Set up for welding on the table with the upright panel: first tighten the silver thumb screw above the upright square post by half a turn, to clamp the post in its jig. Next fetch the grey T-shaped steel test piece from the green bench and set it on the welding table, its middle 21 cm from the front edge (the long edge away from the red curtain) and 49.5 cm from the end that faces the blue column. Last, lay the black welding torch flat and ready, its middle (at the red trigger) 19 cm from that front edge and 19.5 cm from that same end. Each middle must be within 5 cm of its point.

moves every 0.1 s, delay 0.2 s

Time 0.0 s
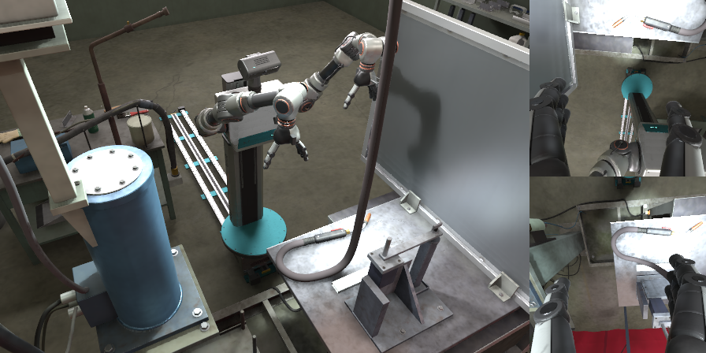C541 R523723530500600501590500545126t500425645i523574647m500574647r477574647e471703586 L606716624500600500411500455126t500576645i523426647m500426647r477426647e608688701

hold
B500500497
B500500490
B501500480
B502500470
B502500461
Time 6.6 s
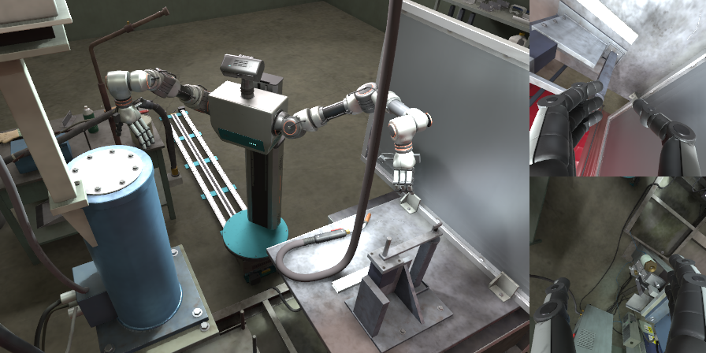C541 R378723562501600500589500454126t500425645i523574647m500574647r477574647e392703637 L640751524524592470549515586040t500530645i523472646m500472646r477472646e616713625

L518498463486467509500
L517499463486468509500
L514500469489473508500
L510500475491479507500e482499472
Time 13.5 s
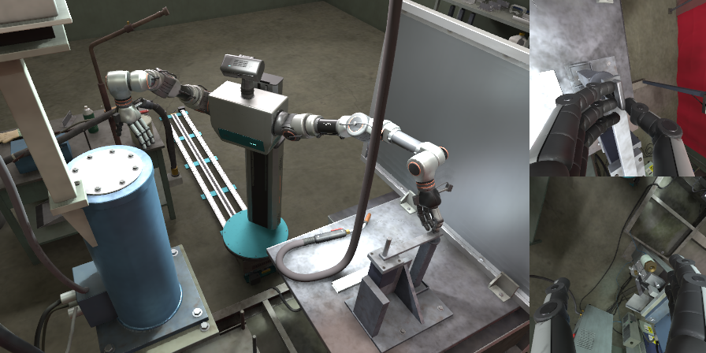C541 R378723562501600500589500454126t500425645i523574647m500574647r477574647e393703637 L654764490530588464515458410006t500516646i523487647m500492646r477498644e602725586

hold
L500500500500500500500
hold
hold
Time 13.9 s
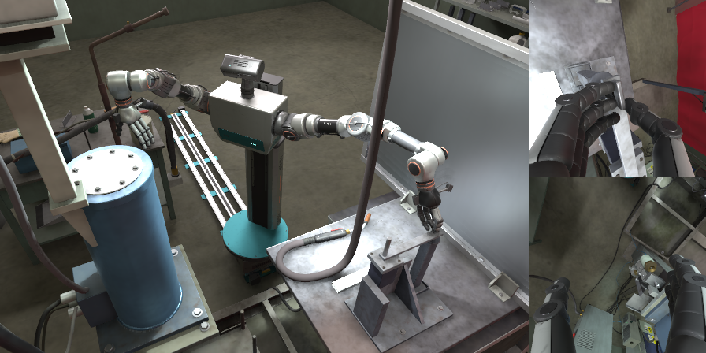C541 R378723562501600500589500454126t500425645i523574647m500574647r477574647e393703637 L654764490530588464515458410006t500516646i523487647m500492646r477498644e602725586

hold
L500500500500500500500
hold
hold
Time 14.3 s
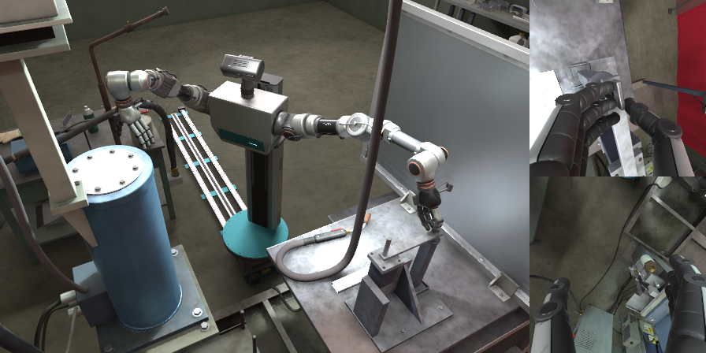C541 R378723562501600501589500454126t500425645i523574647m500574647r477574647e393704637 L654764490530588464516458411006t500516646i523487647m500492646r477498644e602725586

L500500501
R501501500500499500500t500503500i500497500m500497500r500497500 Lt500488495i500509497m500501500
R503507500500495500500t500509500i500491500m500491500r500491500 Lt500496499i500503499
R506514499500490500500t500512500i500488500m500488500r500488500 L499497502500502499500t500501500i500499500m500499500r500499500
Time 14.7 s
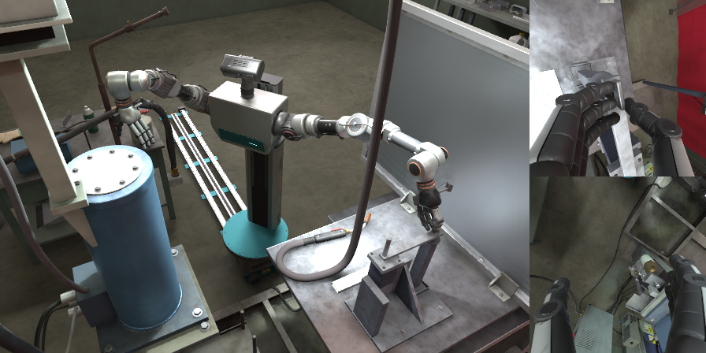C541 R378723562501600501589500454126t500425645i523574647m500574647r477574647e393703637 L654764490530588465517459411006t500515646i523487647m500492646r477498644e602725586

R509520498500486500500t500510500i500489500m500489500r500489500 L495489506500503499500t500501500i500498500m500498500r500498500
R512524498500483500500t500508499i500489499m500489499r500489499 L489479512500503499500t500501499i500498500m500497500r500497500
R511525499500482499500t500507499i500489499m500489499r500489499e484502507 L482470523500504499500t500500499i500497500m500497500r500497500
R510524499500481499500t500506500i500489500m500489500r500489500 L478468533501505499500t500503499i500494500m500493500r500490501
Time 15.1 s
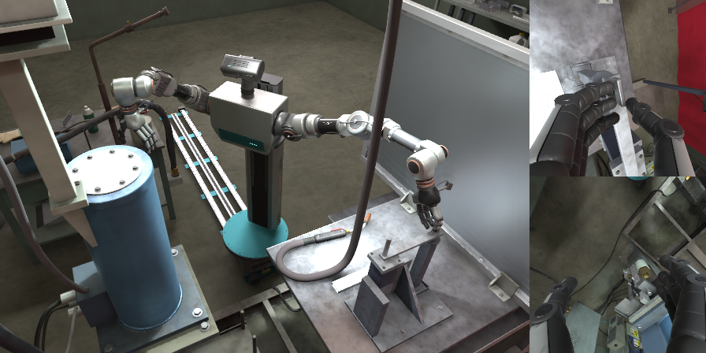C541 R381729561500600501594500467109t500435646i523562647m500562647r477562647e387703640 L653763491530588464515459410011t500520647i523487648m500491646r477497644e602723587

R511524498499481500500t500507500i500488500m500488500r500488500 L477477540503506498500t500509499i500490499m500488500r500483502
R512526496500482500500t500507500i500487500m500487500r500487500 L477488543505508498500t500511499i500488499m500485500r500480502
R511525496500482499500t500509500i500488500m500488500r500488500 L477494544505509498500t500508499
R511525495500482499500t500510500i500488500m500488500r500488500e493508499 L477495545505509498500r500491501
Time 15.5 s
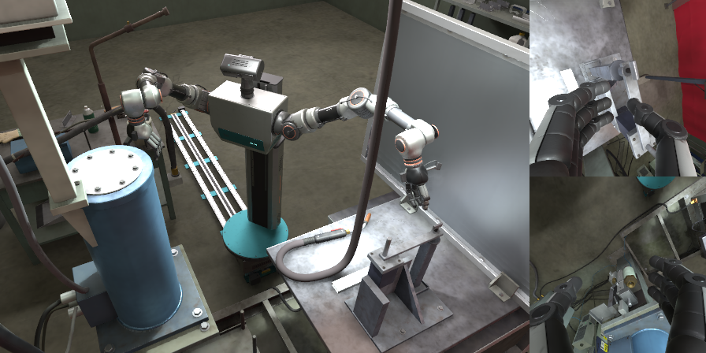C541 R387741560500600501600500499086t500443645i523547647m500547647r477547647e380705642 L643750507530588464505460408024t500523646i523479647m500482646r477485645e604708605

R511525496500482500500t500510499i500494500m500494500r500494500 L477495546506509498500i500498500e506491545
R511524497500482500500t500510500i500495500m500495500r500495500 L477494546506510498500e513504543
R511524497500482500500t500510500i500496500m500496500r500496500 L478494545505510498500e518514541
R512524496500482500500t500511500 L478494545505510498500r500499500e520520537
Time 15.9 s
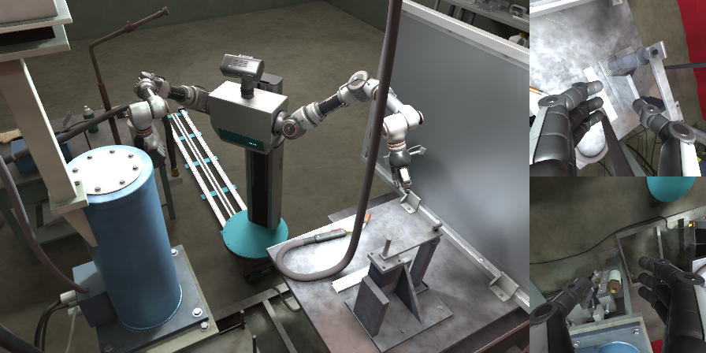C541 R392753558500600501596500527064t500453645i523535647m500535647r477535647e377709641 L632748527529589465491467406038t500529645i523472647m500473646r477473647e607701627

R512524496500482500500t500501500i500499500m500499500r500499500 L476493544506510498500e519524531
R512525496500482500500t500509498i500493499m500493499r500493499 L472493541506511498500e518526523
R511525497500482499500t500503500i500499500m500499500r500499500 L465491535507512498500e516525512
R512525497500482499500t500505500 L459490529507514497500e509515502
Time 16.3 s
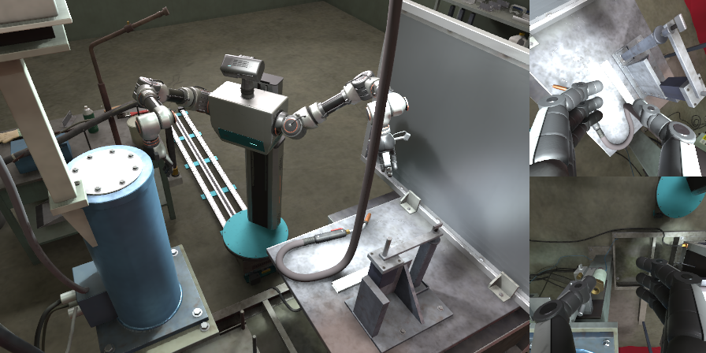C541 R397763557499600501585500553053t500461645i523532647m500532647r477532647e375714639 L621745547528590466475473407039t500529645i523472647m500473646r477472647e615709645

R512526497500482500500t500507500i500498500m500498500r500498500 L454490517508515496500
R511526496499482500500t500502500i500501500m500501500r500501500 L451490505508516497500
R510526496499482500500t500501500 L450491494507516497500
R511526496500482500500e499512493 L450493486507516497500
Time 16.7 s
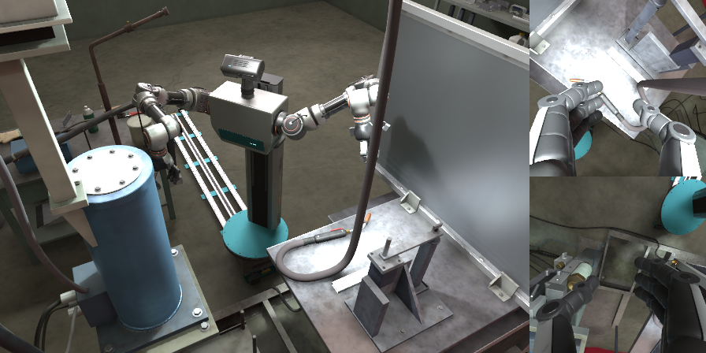C541 R402773556499600501569500572046t500466645i523530646m500530646r477530646e373720636 L606741557526591469457482412039t500529645i523472647m500473646r477472647e618715648

R512526497500482500500 L452494479507515498500
R512526497500482499500 L455494474506515498500
R511525497500482499500 L455493473505515498500
R511526497500482500500e502513493 L456493475504514498500
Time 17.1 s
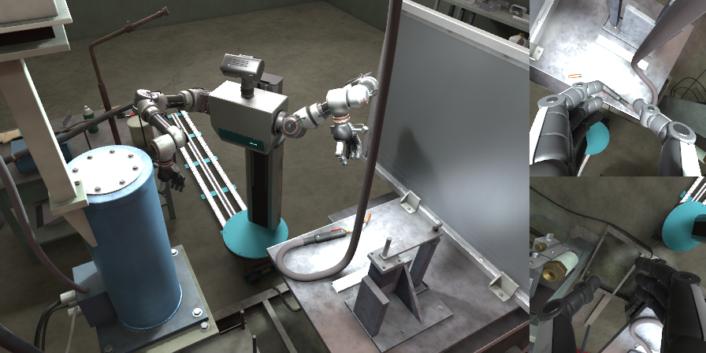C541 R408786554499600501543500590045t500468645i523531646m500531646r477531646e372726633 L582737551524593473434495425039t500529645i523472647m500473646r477472647e613706636

R511526497499482500500 L464494480504511499500
R511523497499482500500 L475496486503508500500
R510519497500486500500 L487498493501505500500
R507514498500490500500
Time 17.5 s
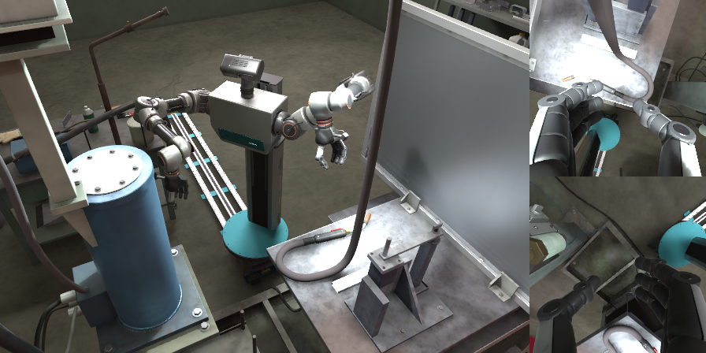C541 R413798553499600501516500599045t500468645i523531646m500531646r477531646e373733629 L565734541522594475421502438039t500529645i523472647m500473646r477472647e602697621

R503507499
R501502500
R500500500500500500500
hold
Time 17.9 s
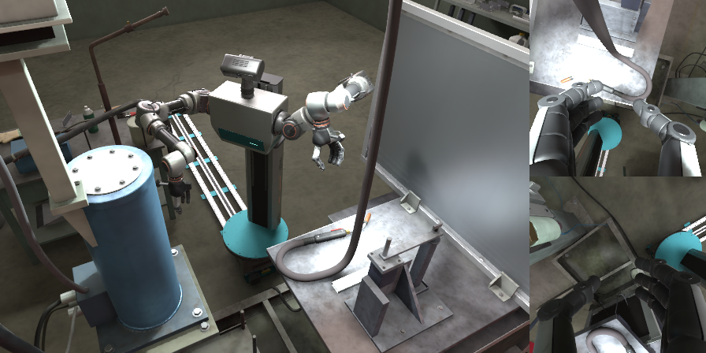C541 R416803552499600501504499600045t500468645i523531646m500531646r477531646e374737627 L563734540522594475420502440039t500529645i523472647m500473646r477472647e600696619

R500500500
B499498501
B497496502
B495493504
B493490505
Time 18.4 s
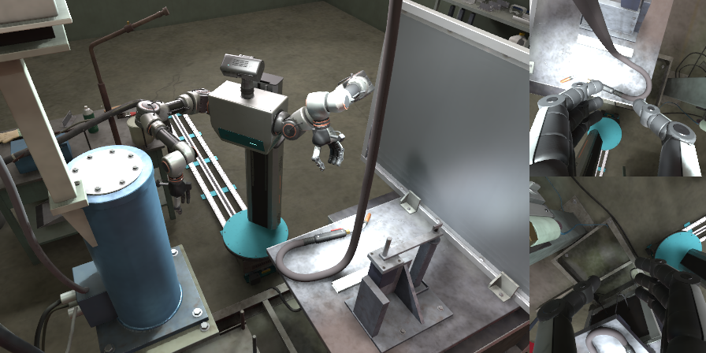C541 R416803552499600501503499600045t500468645i523531646m500531646r477531646e374737627 L563734540521594475420502440039t500529645i523472647m500473646r477472647e600696619

B490487507
B489485508
B487483510
B485480511
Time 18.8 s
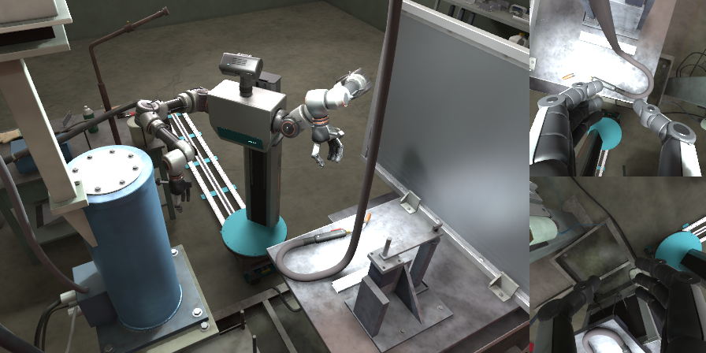C541 R415803556499600501502499600045t500468645i523531646m500531646r477531646e373737630 L563734546522594475421502439039t500529645i523472647m500473646r477472647e599696625

B482477512
B480475514
B478472515
B475471516
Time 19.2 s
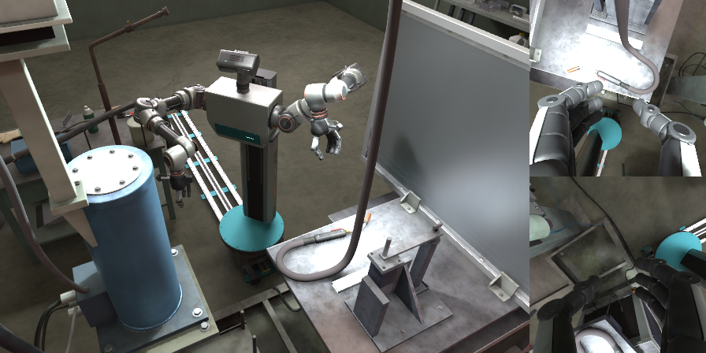C541 R415803563499600501499499600045t500468645i523531646m500531646r477531646e370737636 L563734558523594476423502436039t500529645i523472647m500473646r477472647e596696639

B473469518
B472466519
B469464520
B465464521
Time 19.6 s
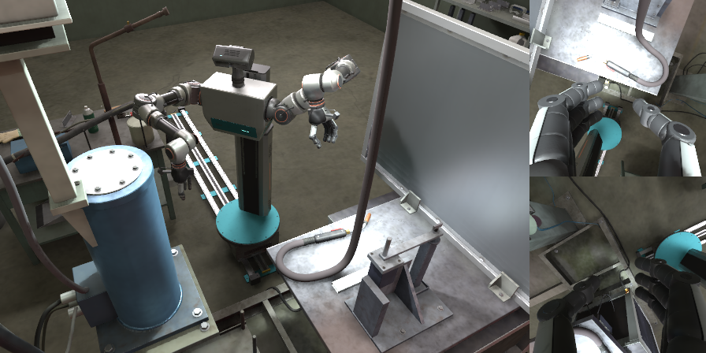C541 R415803575499600501493499600045t500468645i523531646m500531646r477531646e366737646 L563734578524594477426502433039t500529645i523472647m500473646r477472647e592696660

B463462522
B462460523
B459459524
B456459524
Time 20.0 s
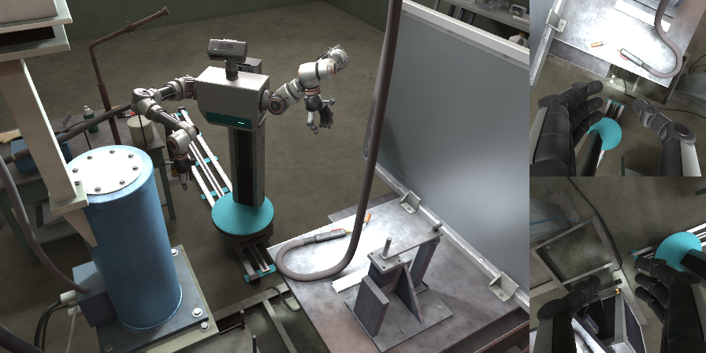C541 R414803592499600501487499599045t500468645i523531646m500531646r477531646e361737659 L562734604525594479431502428039t500529645i523472647m500473646r477472647e585696688

B453458525
B451457526
B449457527
B447458528
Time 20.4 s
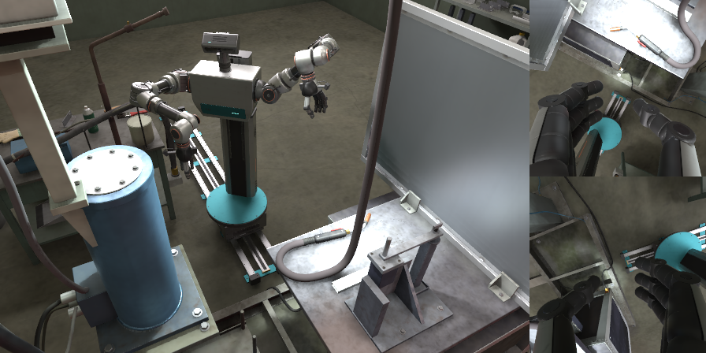C541 R413803613499600501479499598045t500468645i523531646m500531646r477531646e355737676 L560734636527594481436502423039t500529645i523472647m500473646r477472647e576696722

B445458528
B443458528
B441459529
B440459529
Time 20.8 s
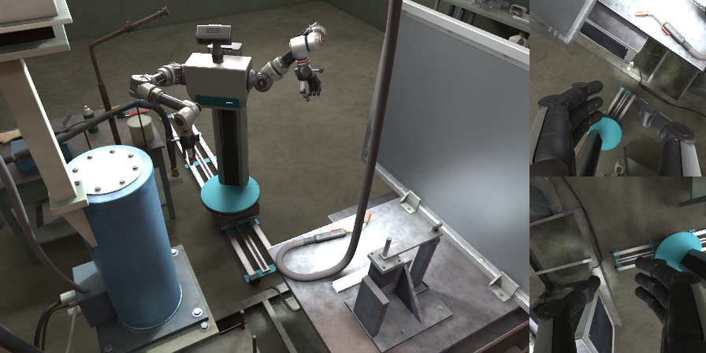C541 R413803637499600500471499596045t500468645i523531646m500531646r477531646e349737695 L557734673528594483443502418039t500529645i523472647m500473646r477472647e566696760

B438460529
B437462529
B436463529
B435465530
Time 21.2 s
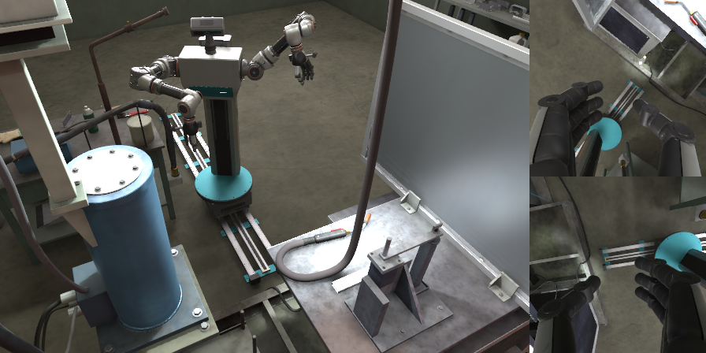C541 R412803665499600500463499593045t500468645i523531646m500531646r477531646e344737717 L552734714530594486451502413039t500529645i523472647m500473646r477472647e554696801

B435466530
L500500500 B435468529
B434470528
B434472528
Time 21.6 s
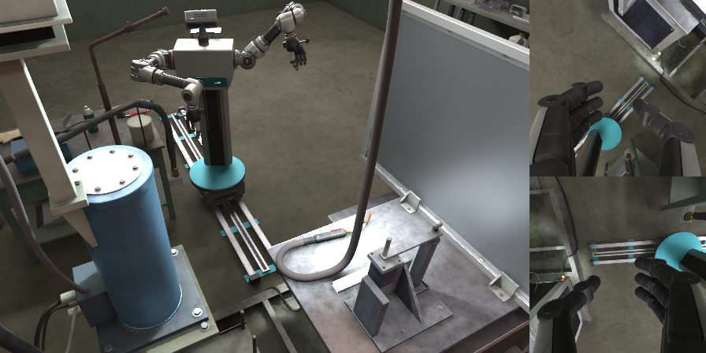C541 R412803694499600500454499589045t500468645i523531646m500531646r477531646e339737739 L547734756531594488459502409039t500529645i523472647m500473646r477472647e540696843

B435474528
B436475528
B437478527
B438480526
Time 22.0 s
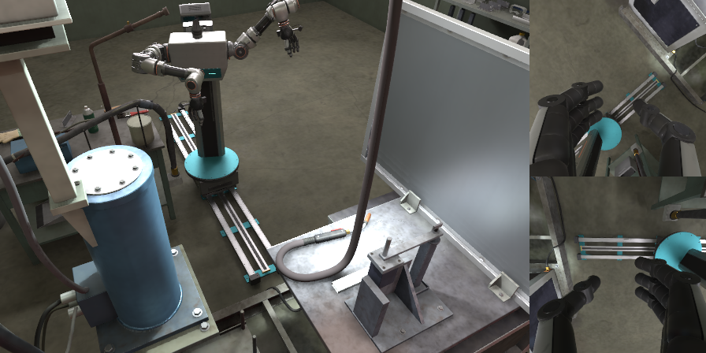C541 R411803724499600500446499584045t500468645i523531646m500531646r477531646e334737762 L540734797532594491467502405039t500529645i523472647m500473646r477472647e526696883

B439481526
B441483525
B443485524
B445487523
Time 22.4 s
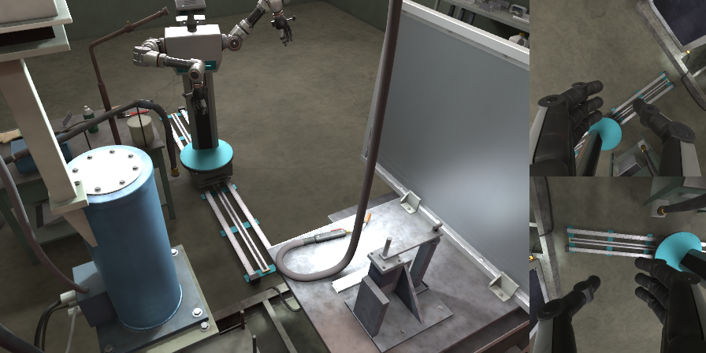C541 R411803749499600500440499580045t500468645i523531646m500531646r477531646e331737784 L534734831533594493474502403039t500529645i523472647m500473646r477472647e512696920

B448488522
B450490521
B453492520
B455492519
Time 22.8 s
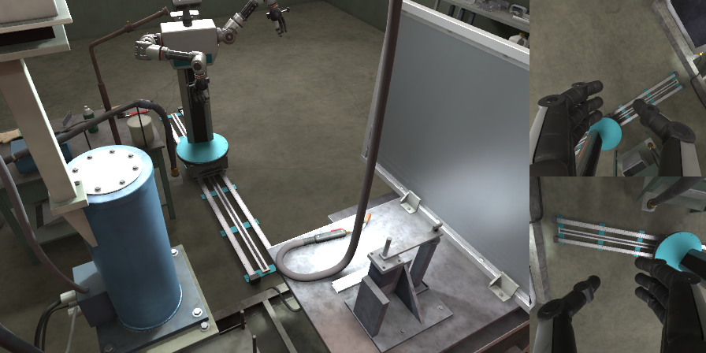C541 R410803778499600500434499575045t500468645i523531646m500531646r477531646e328737804 L526734870533594496483502402039t500529645i523472647m500473646r477472647e499696953

B458493518
B461495517
B464496516
B467496514
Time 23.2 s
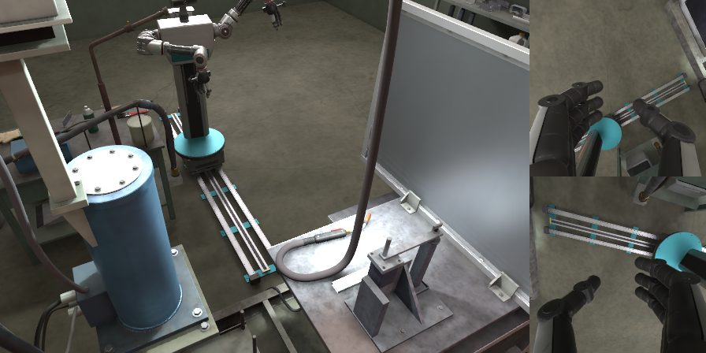C541 R410803799499600500430499571045t500468645i523531646m500531646r477531646e327737820 L520734898533594498488502401039t500529645i523472647m500473646r477472647e488696979

B471497512
B474498511
B477498510
B480498509
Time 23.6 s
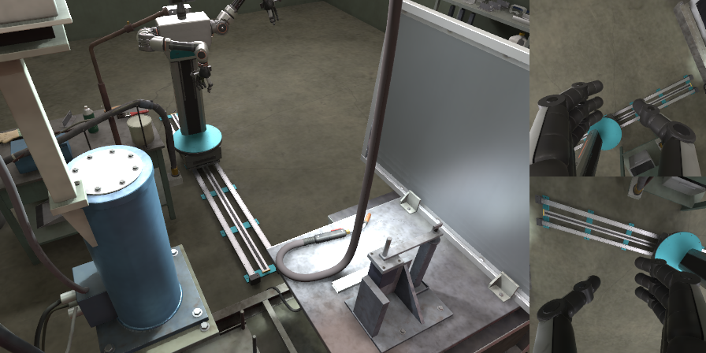C541 R410803815499600500426499568045t500468645i523531646m500531646r477531646e326737832 L515734919533594500493502400039t500529645i523472647m500473646r477472647e479696998

B484499507
B487499506
B491500504
B494500503
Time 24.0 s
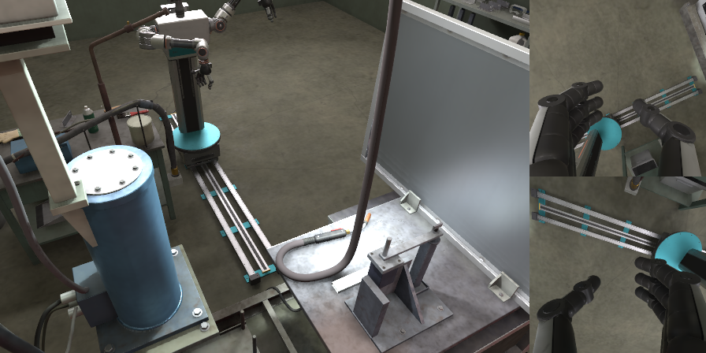C541 R410803824499600500425499566045t500468645i523531646m500531646r477531646e325737839 L513734930533594500496502400039t500529645i523472647m500473646r477472647e474696999

hold
hold
hold
hold
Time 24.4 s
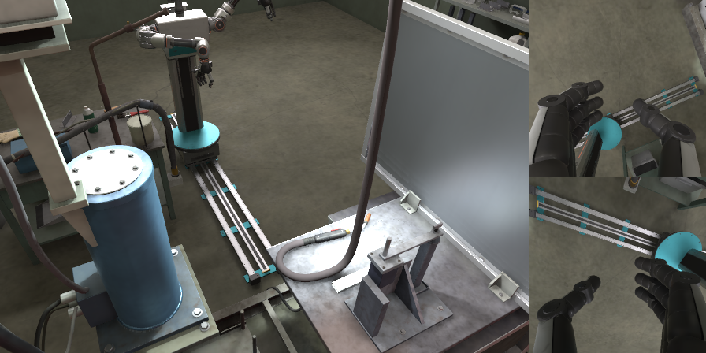C541 R410803828499600500424499565045t500468645i523531646m500531646r477531646e325737842 L512734936533594501497502400039t500529645i523472647m500473646r477472647e472696999

hold
hold
hold
hold
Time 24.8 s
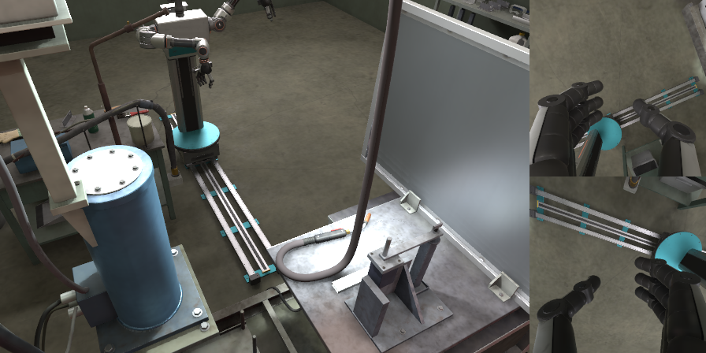C541 R410803827499600500424499565045t500468645i523531646m500531646r477531646e325737842 L512734935533594501497502400039t500529645i523472647m500473646r477472647e473696999

R486504500500504500500t500501500i500499500m500499500r500499500
R470509500501509499500t500503500
R457511500501512499500t500514497i500493499m500493499r500493499e456498491
R448513500501514499500t500502500i500499500m500499500r500499500
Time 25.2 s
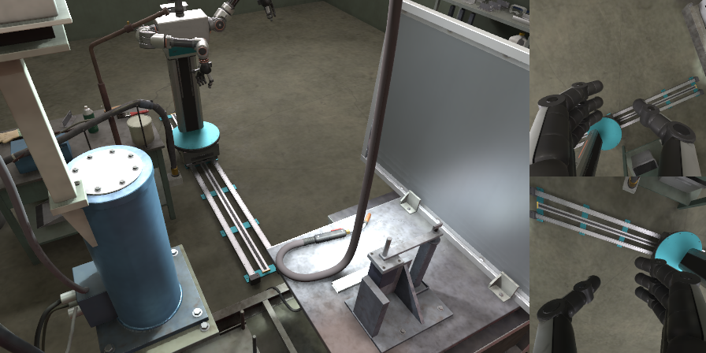C541 R407804827499600500426499567045t500468645i523531646m500531646r477531646e323737841 L512734935533594501497502400039t500529645i523472647m500473646r477472647e473696999

R444514501501515499500t500513497i500493499m500493499r500493499
R444515501502516499500t500496502i500501501m500501501r500501501e444502498
R444515501502516499500t500496501
R444514500501515500500
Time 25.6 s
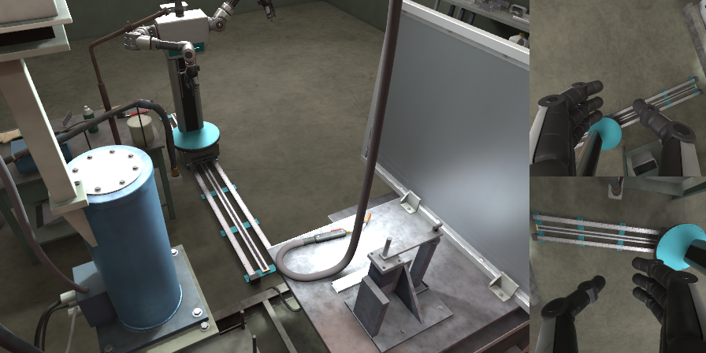C541 R386809827501600500441500581035t500475644i523527646m500527646r477527646e300737837 L511734935533594501497502400039t500529645i523472647m500473646r477472647e473697999

R444514500501515500500i500501500m500501500r500501500e446507508
R443514501501516499500
R443514501501516499500
R443514500501515499500e446512521
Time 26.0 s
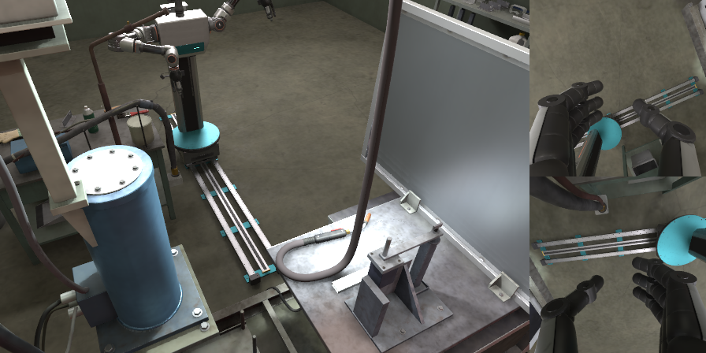C541 R361816827503600501462500593038t500472645i523528647m500528647r477528647e275740839 L512734935533594501497502400039t500529645i523472647m500473646r477472647e473696999

R444514500501515499500
R445514501500516499500
R445516501500516500500
R445517500500515500500
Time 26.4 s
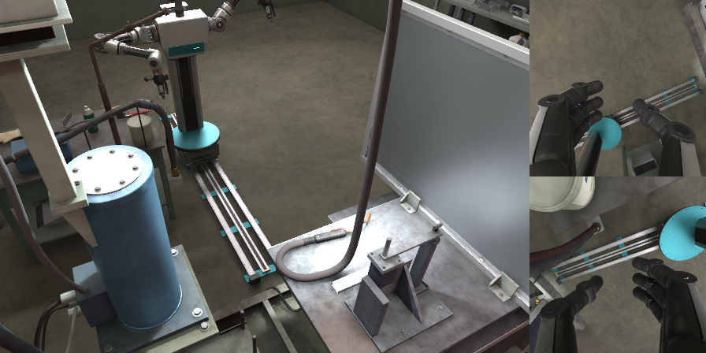C541 R335822827506600501486499599039t500471645i523528647m500528647r477528647e249746848 L512734935533594501497502400039t500529645i523472647m500473646r477472647e473697999

R445516500500515499500
R445515500500515499500
R445514502500516499500
R444513504500516499500
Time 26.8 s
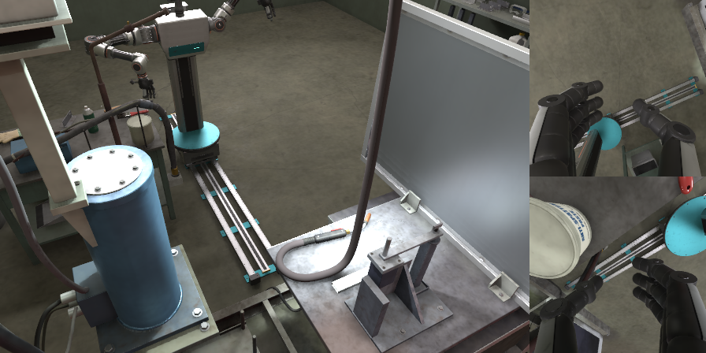C541 R311829826508600500510499599039t500471645i523528647m500528647r477528647e228756863 L512734935533594501497502400039t500529645i523472647m500473646r477472647e473697999

R443512504499515499500
R443511504499515500500
R444508505499516500500e481519549
R444506505499516499500
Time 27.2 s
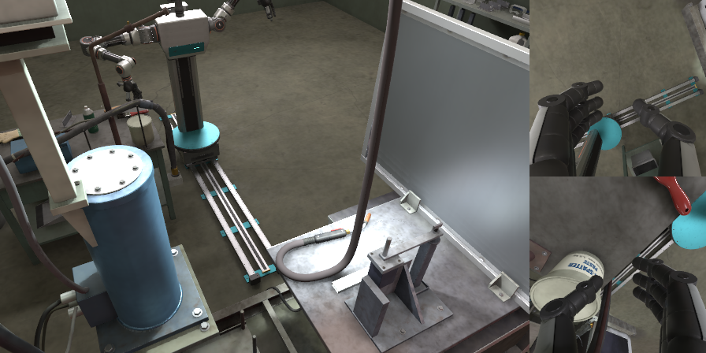C541 R285835827511599497534499594039t500471645i523528647m500528647r477528647e213765884 L512734935533594501497502400039t500529645i523472647m500473646r477472647e473697999

R444506506499515499500
R443505507499515500500e493515542
R444502508499515500500
R444502509499515499500e497513538
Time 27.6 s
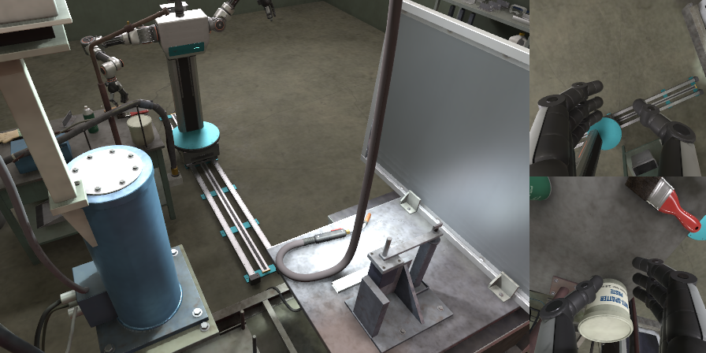C541 R260839829512599493556499583039t500471645i523528647m500528647r477528647e206772905 L511734935533594501497502400039t500529645i523472647m500473646r477472647e473696999

R443502511499515499500
R443501512499515500500e501510531
R444500512499515500500
R445500511499515500500e502506522
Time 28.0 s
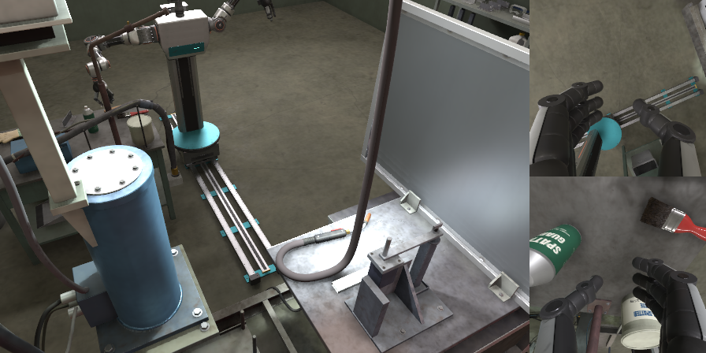C541 R234840833512599489573499568039t500471645i523528647m500528647r477528647e204778923 L512734935533594501497502400039t500529645i523472647m500473646r477472647e472697999

R445501511499515500500
R444501511499515500500e502504514
R443500510498515500500
R443501510498515500500e501503506
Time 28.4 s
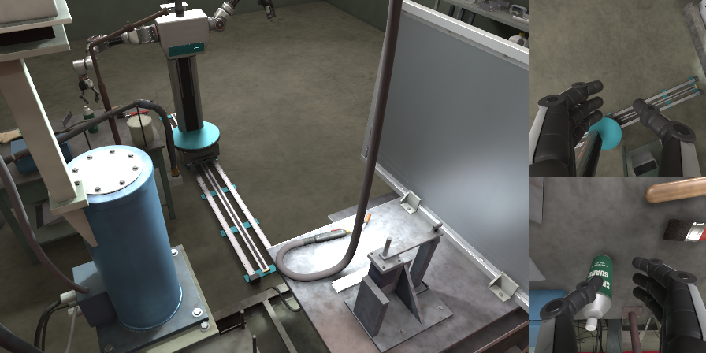C541 R209840837510598485587499549039t500471645i523528647m500528647r477528647e205781933 L512734935533594501497502400039t500529645i523472647m500473646r477472647e473696999

R443500511499515501500
R443500512499515501500e500501499
R444500510498515501500
R447502509498515501500
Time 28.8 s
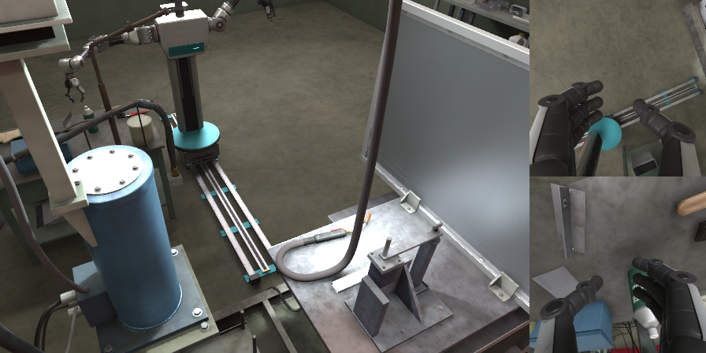C541 R186840841508598481595498531039t500471645i523528647m500528647r477528647e205782936 L511734935533594501497502400039t500529645i523472647m500473646r477472647e472697999

R457507508499512501500e500501490
R469513506499509501500
R483516502
R494515498500502502500
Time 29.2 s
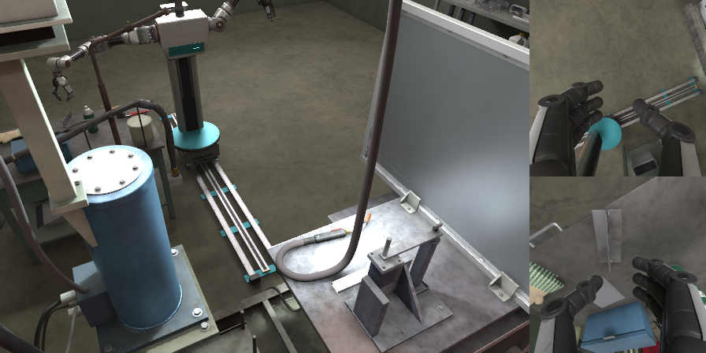C541 R160841846503597478600498507039t500471645i523528647m500528647r477528647e205782933 L511734935533594501497502400039t500529645i523472647m500473646r477472647e473696999

R499509498
hold
hold
hold
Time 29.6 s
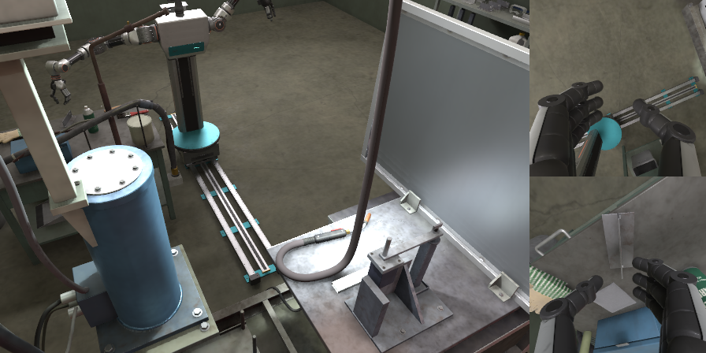C541 R155847847501597477600499502039t500471645i523528647m500528647r477528647e205783930 L511734935533594501497502400039t500529645i523472647m500473646r477472647e473696999

R502513497t500502500i500499500m500499500r500499500
R503528494500501500500t500507498i500496499m500496499r500496499
R503539492499502500500t500502500i500498500m500498500r500498500e503514490
R503545492t500500501i500499500m500499500r500499500
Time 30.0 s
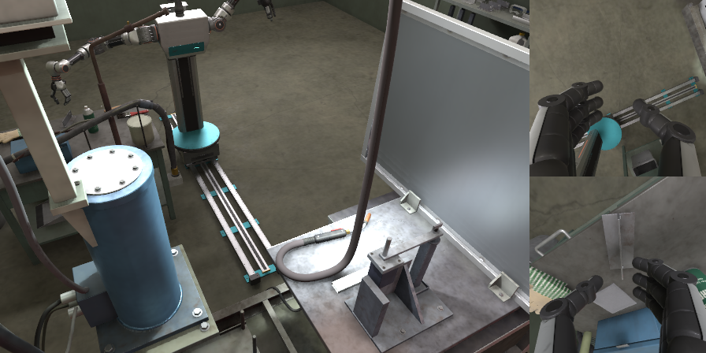C541 R155850847501597477600500502039t500471645i523528647m500528647r477528647e205784930 L512734936533594501497502400039t500529645i523472647m500473646r477472647e473696999

R502541492t500498501
R501532493i500501500m500501500r500501500
R502523495t500499500
R501516497
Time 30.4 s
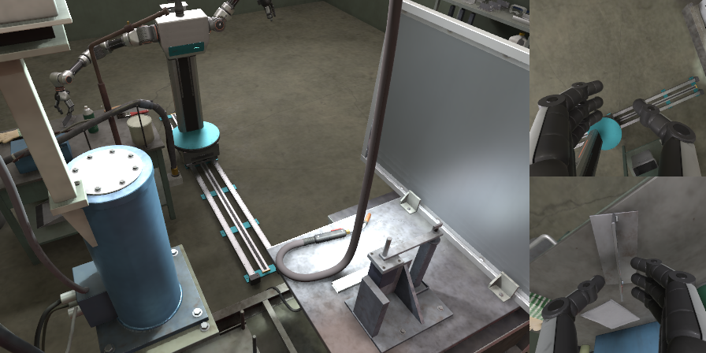C541 R156868843500597477600500501035t500473645i523526646m500526646r477526646e207789924 L511734935533594501497502400039t500529645i523472647m500473646r477472647e473696999

R500508498
hold
hold
hold
